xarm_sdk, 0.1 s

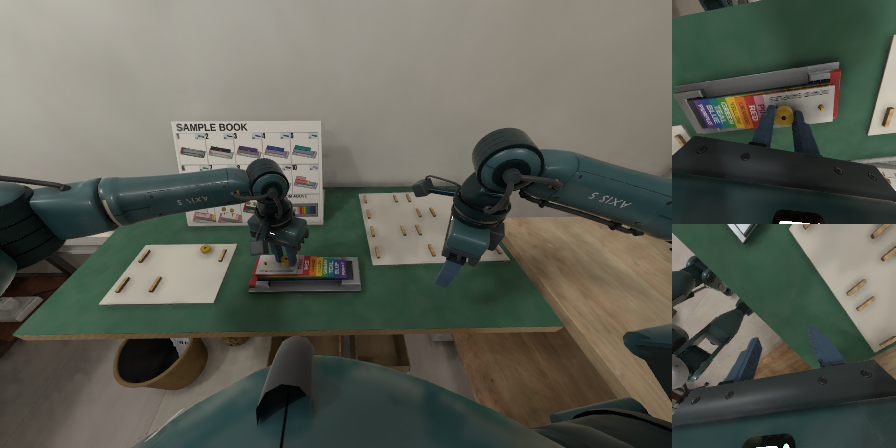R 327 -253 1027, 0 0 -100, 80 -60 0, 66. L 450 51 951, 0 0 -100, 49 87 0, 24. Base. Camera 111 -13 1366, 72 -11 -68, -16 -99 0
right.set_servo_cartesian([327.3, -253.3, 1027.2, -179.8, 0.0, 53.4])
right.set_gripper_position(509)
left.set_servo_cartesian([450.2, 51.3, 950.7, -179.8, -0.2, 150.7])
left.set_gripper_position(188)
base.move(0.0, 0.0, 0.0)

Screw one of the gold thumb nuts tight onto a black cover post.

right.set_servo_cartesian([327.2, -253.3, 1027.2, -179.9, -0.1, 53.3])
left.set_servo_cartesian([450.6, 51.3, 951.6, -180.0, 0.1, 138.1])
left.set_gripper_position(0)
